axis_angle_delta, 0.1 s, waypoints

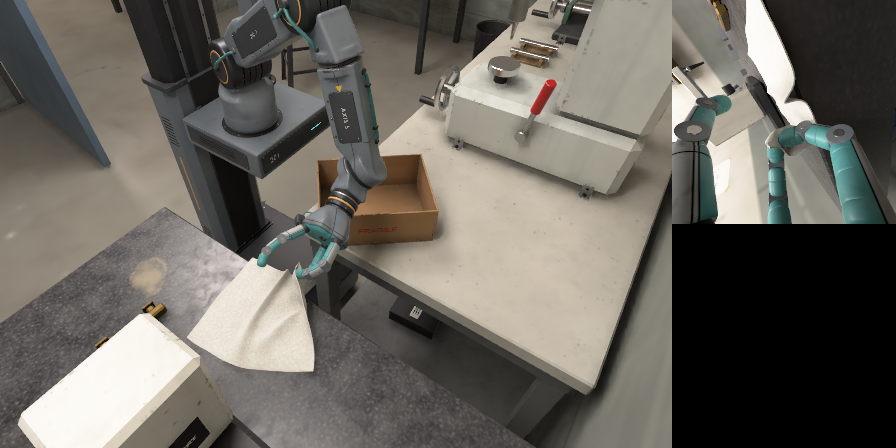R 524 -347 134, 10 -93 -34, 80 28 -53, 42, tips 0 -72 147, 6 0 130, -6 -7 129. Camera 866 -655 771, -43 53 -73, 80 60 -3

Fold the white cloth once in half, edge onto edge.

position: 1.1 0.2 0.0; rotation: -0.09 0.95 0.31 8.6; gripper: 4.2; thumb: 0.0 0.0 0.0; index: -1.2 -0.3 -0.7; middle: 1.4 0.3 -0.8
